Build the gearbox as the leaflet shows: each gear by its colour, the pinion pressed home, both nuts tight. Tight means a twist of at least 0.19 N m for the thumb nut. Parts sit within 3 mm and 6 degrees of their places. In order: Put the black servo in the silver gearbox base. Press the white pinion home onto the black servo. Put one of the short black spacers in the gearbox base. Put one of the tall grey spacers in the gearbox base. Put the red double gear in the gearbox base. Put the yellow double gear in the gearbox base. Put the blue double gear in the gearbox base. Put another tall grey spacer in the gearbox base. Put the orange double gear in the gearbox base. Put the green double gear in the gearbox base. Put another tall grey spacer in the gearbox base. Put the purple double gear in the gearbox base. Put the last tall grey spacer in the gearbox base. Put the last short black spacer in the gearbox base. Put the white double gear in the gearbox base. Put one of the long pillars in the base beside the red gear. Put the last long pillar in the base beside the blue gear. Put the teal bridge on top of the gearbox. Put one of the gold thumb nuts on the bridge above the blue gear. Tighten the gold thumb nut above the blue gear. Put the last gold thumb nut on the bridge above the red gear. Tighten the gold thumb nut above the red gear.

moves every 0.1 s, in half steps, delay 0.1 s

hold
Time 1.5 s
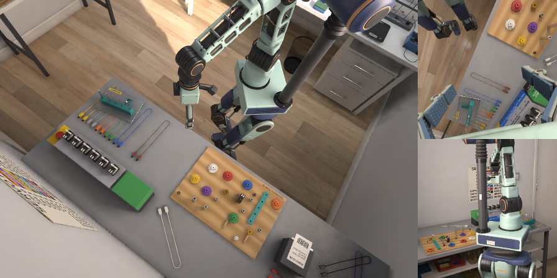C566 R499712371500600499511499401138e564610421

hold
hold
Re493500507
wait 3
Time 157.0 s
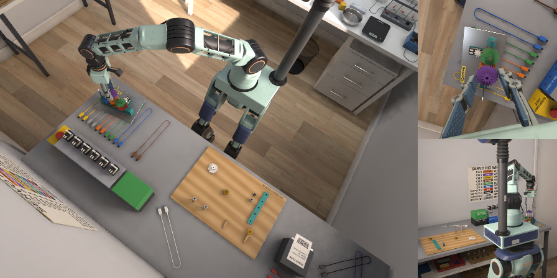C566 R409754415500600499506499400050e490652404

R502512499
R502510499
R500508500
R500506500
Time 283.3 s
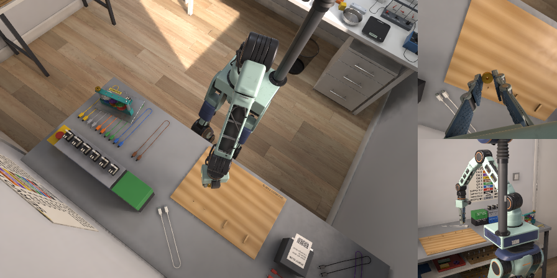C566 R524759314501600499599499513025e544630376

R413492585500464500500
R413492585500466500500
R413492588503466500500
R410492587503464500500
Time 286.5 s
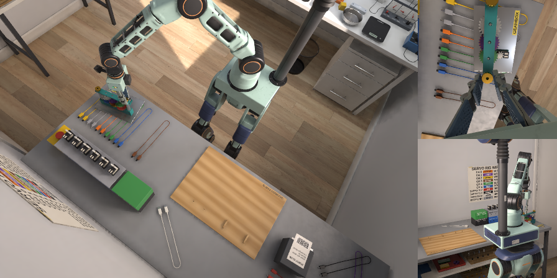C566 R427755408501600501507499600025e497636429

hold
hold
R500502500500548500500
R500502500500598500500
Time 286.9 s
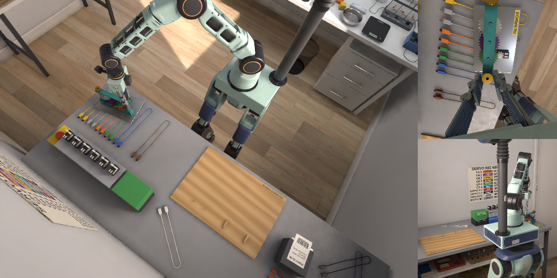C566 R427755408500600501512499599024e497636429

R500502500500616500500
R500502500500618500500
R500502500500616500500
R500502500500616500500
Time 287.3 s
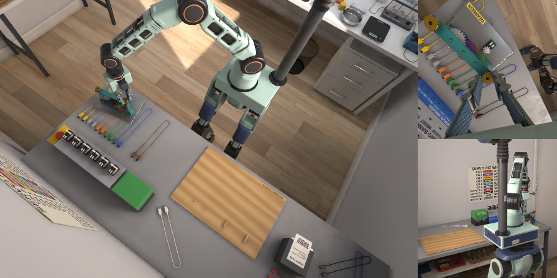C566 R427755408501600500584500555024e498636422

R500502500500616500500e508502457
R500502500502616499500
R500502500502616499500
R500502500502614499500
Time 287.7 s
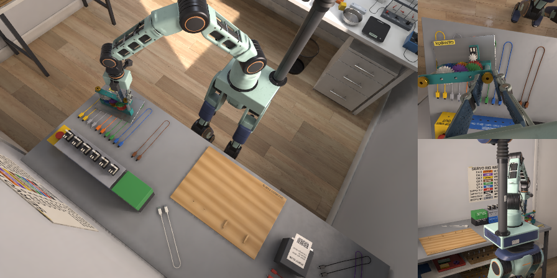C566 R427755408501600499595499470024e499636414

R502502499500616500500
R502502499500616500500
R502502499500616500500
R502502499502616499500
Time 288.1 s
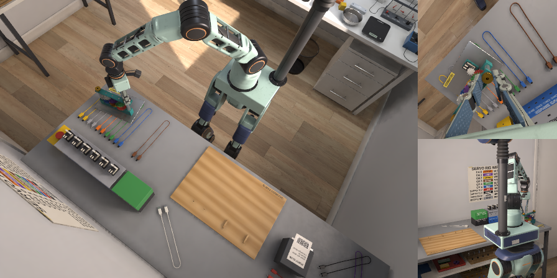C566 R427755408500600499537499407024e501637407

R500502500502616499500
R500502500500614500500
R500502500500616500500
R500502500500616500500e505520459
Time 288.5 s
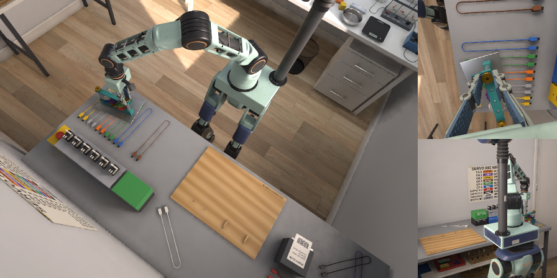C566 R427755408499600499452499413024e502640399

R502502499500616500500
R502502499500618500500
R500502500500618500500
R500502500502616499500
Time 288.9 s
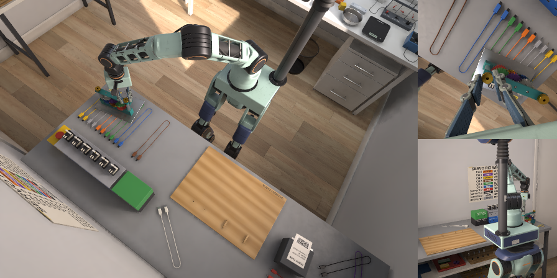C566 R427756408499600500402499482024e503644391

R500502500502616499500
R500502500500616500500
R500502500500616500500e503530466
R500502500502608499500
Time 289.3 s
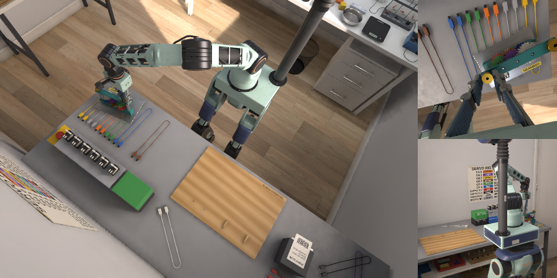C566 R427756408499600500424500565024e503649384

R500502500502566499500
R500500500500522500500
hold
hold
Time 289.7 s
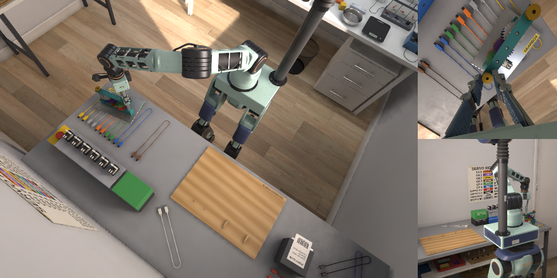C566 R427756408500600501457500590024e503653380

R500502500500500500514
R500502500500500500506
hold
hold
R500498500500474500500
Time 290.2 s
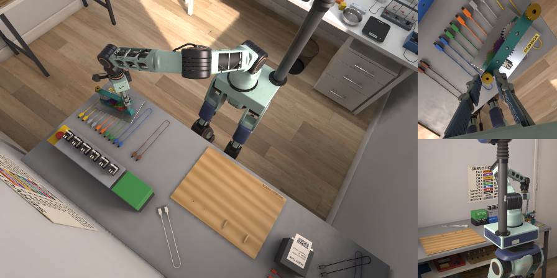C566 R427756408500600501457500590031e503653380

R500498500500426500500
R500498500500396500500
R500498500500386500500
R500498500500384500500e499476526
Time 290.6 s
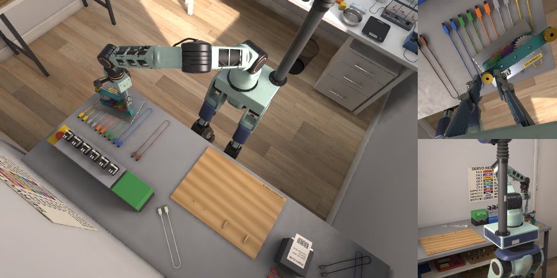C566 R427756408500600501420500560031e503650384

R500500500500384500500
R500500500500386500500
R501500502500384500500
R501500502500384500500
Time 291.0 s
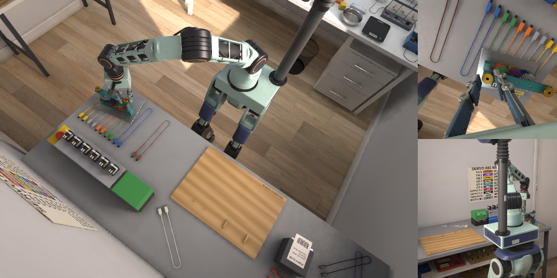C566 R427756408499600500403500476031e502645390

R500500500500384500500
R500500500500386500500
R500498500500384500500
R501500502499384498500e495490531
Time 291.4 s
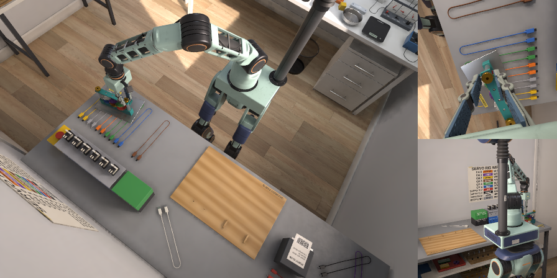C566 R427756408499600500457499410031e502640398

R500500500499384498500
R500500500500384500500
R498500501500384500500
R500500500500384500500
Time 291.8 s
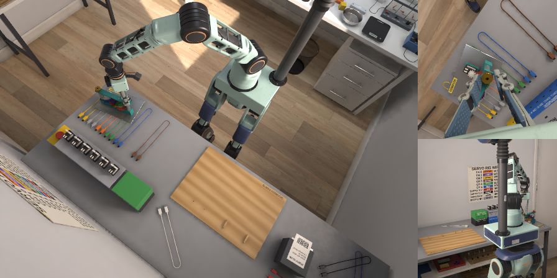C566 R427756408500600499542499409031e501638405

R499500498500384500500
R500500500500384500500
R500500500500384500500
R500500500500384500500
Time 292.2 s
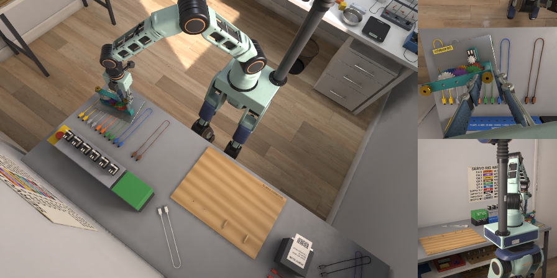C566 R427756408500600500597499476031e499636414

R500500500500386500500
R500500500500386500500
R500500500500384500500
R500500500499384498500
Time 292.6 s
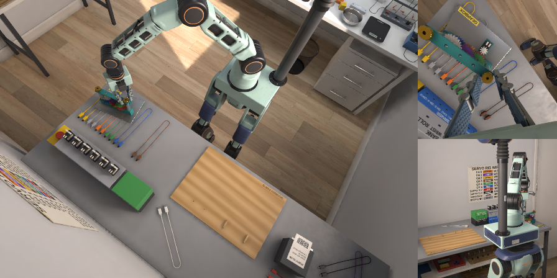C566 R427756408500600501580499560031e498636421

R500500500499384498500e495504531
R500500500500410500487
R502500499500458500500
hold
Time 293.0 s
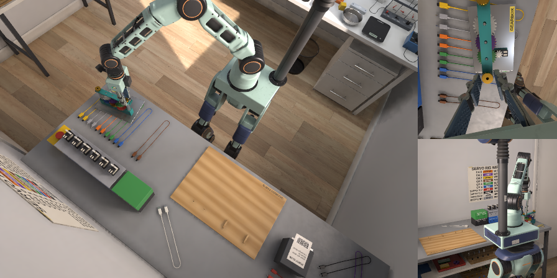C566 R427756408500600501512499599029e497636428

hold
hold
hold
R500500500500550500504
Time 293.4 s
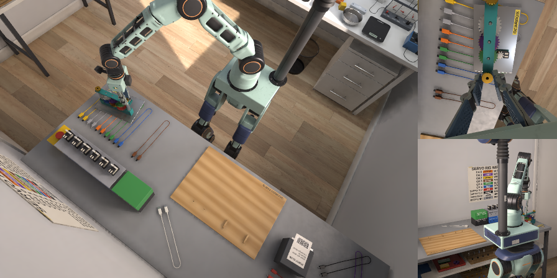C566 R427756408501600501507499600024e497636428

R500500500500600500500
R500500500500616500500
R500500500500616500500
R500500500500614500500
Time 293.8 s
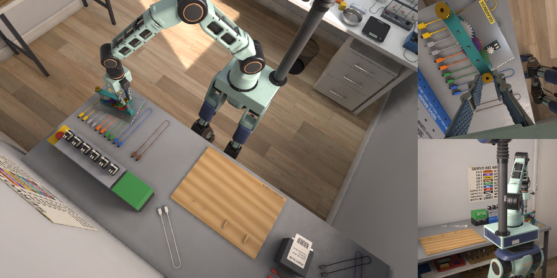C566 R427756408501600500571499571024e498636423

R500500500501616502500
R500500500503618500500
R500500500502616499500
R500500500500616500500
